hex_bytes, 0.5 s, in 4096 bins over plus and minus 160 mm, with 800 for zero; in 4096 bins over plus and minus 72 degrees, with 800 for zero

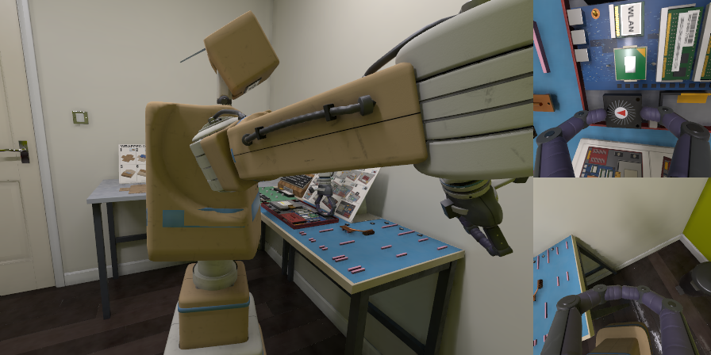R 402 187 413, 58 77 27, 2 32 -95, 0, tips 0 -6 129, 0 4 129. L 291 378 1099, 7 99 -11, -42 13 90, 43, tips 0 32 131, 0 -28 131. Base. Camera 400, 1 19 98, 100 -4 0

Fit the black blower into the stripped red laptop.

800804800800800800FFF800800800800800800808803835800800800C62800800800800800800800800800
